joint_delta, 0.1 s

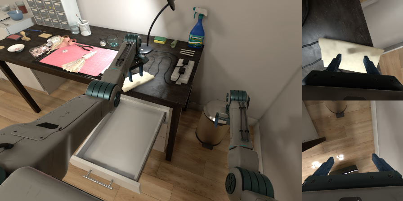R joints 42 -9 53 -16 -96 13, 713 -168 670, -1 -16 -99, -14 -98 16, 110. L joints 62 11 34 6 -96 -127, 792 376 792, 0 -2 -100, -88 47 0, 63. Torso joints 660. Head 21 46. Camera 131 30 1371, 64 25 -72, 36 -93 0

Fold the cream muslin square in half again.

L514507477517508594488
